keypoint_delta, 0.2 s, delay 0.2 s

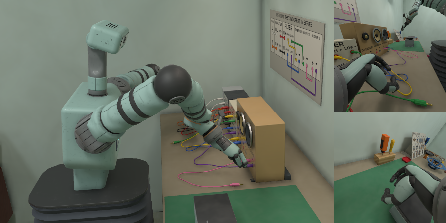R 181 567 1066, 38 89 26, 47 6 -88, 12, tips 14 23 90, 14 56 92, 5 37 62. L 52 684 1699, -41 68 -61, -68 22 70, 11, tips 14 -23 91, 14 -56 92, 6 -37 62. Base. Camera 1562, -3 33 94, 100 9 0

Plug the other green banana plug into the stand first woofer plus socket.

R500500500498500504502500496t500500500i500500500m500500500 L504514477466508563457514543t499500500i500500500m500500500
